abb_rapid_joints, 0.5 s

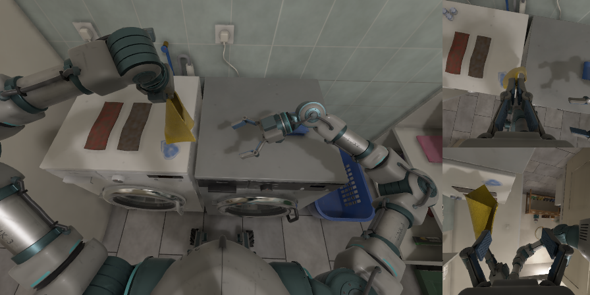R joints 86 51 -68 112 -46 56 -56, 424 -38 1053, -17 89 -42, -97 -24 -10, 92. L joints 144 39 -104 107 101 -87 72, 501 161 1171, 50 7 -86, 13 -99 0, 3. Torso joints 273. Base. Head 2 61. Camera 119 0 1558, 49 2 -87, 3 -100 0
T_ROB_R: MoveAbsJ [85.5,50.8,-68.4,112.4,-45.7,56.3,-55.9], vmax, fine, tool0;
T_ROB_R: g_MoveTo 91.9;
T_ROB_L: MoveAbsJ [144.5,38.7,-104.3,107.0,101.2,-86.9,72.2], vmax, fine, tool0;
T_ROB_L: g_MoveTo 3.0;
Set_torso [273.1];
Set_base [0.0,0.0,0.0];
Set_head [1.7,60.6];

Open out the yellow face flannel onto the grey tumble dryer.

T_ROB_R: MoveAbsJ [75.3,41.8,-71.2,101.2,-48.8,45.7,-60.5], vmax, fine, tool0;
T_ROB_L: MoveAbsJ [142.1,38.3,-107.0,113.7,97.6,-82.3,79.1], vmax, fine, tool0;
T_ROB_L: g_MoveTo 5.1;
Set_torso [272.2];
